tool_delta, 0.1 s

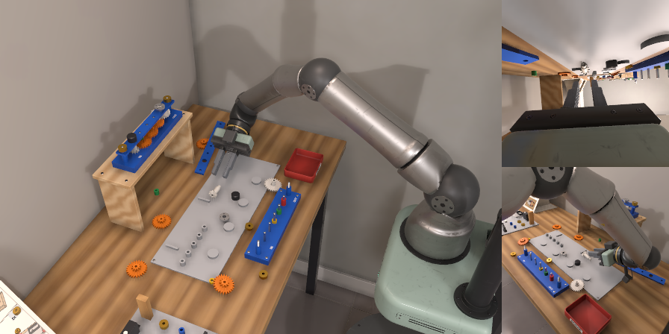R -100 973 1045, -35 45 -82, 92 0 -40, 23. Camera 1025, -1 67 74, 100 2 0

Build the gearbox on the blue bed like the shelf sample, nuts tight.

R502500506500500500500
